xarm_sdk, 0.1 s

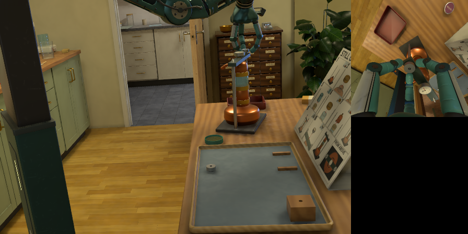R 649 -54 258, 0 0 -100, -43 -90 0, 34, tips 0 -26 152, 22 13 152, -22 13 152. Base. Camera -284 -1184 484, 46 83 -30, 86 -50 -9
arm.set_servo_cartesian([648.9, -54.3, 257.9, 179.9, -0.1, -25.7])
arm.set_gripper_position(197)
arm.move_thumb(0.0, -25.7, 152.1)
arm.move_index(21.8, 12.6, 152.3)
arm.move_middle(-22.0, 12.7, 152.3)
base.move(0.0, 0.0, 0.0)

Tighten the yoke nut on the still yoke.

arm.set_servo_cartesian([649.9, -54.1, 258.8, 180.0, -0.1, -1.3])
arm.move_thumb(0.0, -25.0, 152.2)
arm.move_index(22.0, 12.4, 152.2)
arm.move_middle(-21.4, 12.1, 152.3)
